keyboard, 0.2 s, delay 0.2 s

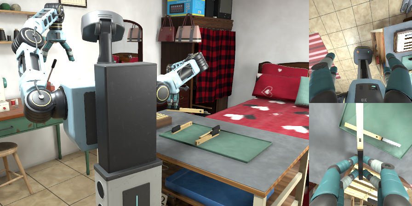R 114 390 1596, 0 100 0, -26 0 -96, 5, tips 19 -11 130, 19 11 130, -19 11 130, -19 -10 131. L -463 91 1314, 0 100 0, 83 0 56, 112, tips 19 66 131, 19 -66 131, -19 -66 131, -19 66 131. Base. Camera 520, 0 23 97, 100 0 0

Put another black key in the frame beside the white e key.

R> a28 w3 q7 x5
